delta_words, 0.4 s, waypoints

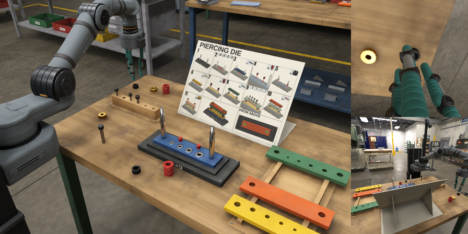R -204 610 1354, 0 100 0, -95 0 -32, 38. Base. Camera 686, -2 53 85, 100 3 0

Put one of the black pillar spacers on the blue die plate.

R left 9 away 19 ccw 1 tipright 1 B500500500
